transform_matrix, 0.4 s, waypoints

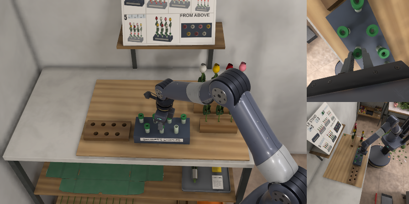R 634 36 909, 10 6 -99, 51 -86 0, 23. Base. Camera -80 624 2014, 55 -42 -72, -65 -76 -5
matrix: 0.852 0.515 0.099 0.634 0.511 -0.857 0.058 0.036 0.115 0.001 -0.993 0.909; gripper: 0.023
base: 0.000 0.000 0.000

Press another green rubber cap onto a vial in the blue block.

matrix: 0.852 0.515 0.099 0.633 0.511 -0.857 0.059 0.036 0.115 0.001 -0.993 0.919; gripper: 0.000
